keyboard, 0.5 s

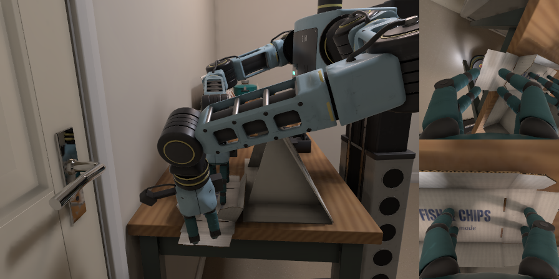R 9 345 750, 0 100 0, 13 0 99, 112, tips 19 -66 131, 19 66 131, -19 67 131, -19 -66 131. L -28 314 518, 6 91 41, -21 -39 90, 30, tips 19 23 131, 19 -23 131, -19 -23 131, -19 23 131. Base. Camera 359, -1 27 96, 100 4 0

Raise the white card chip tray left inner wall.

R> x1 thumb 1 1 0 middle 0 -1 1 L> f4 s1 i8 e9 j5 x1
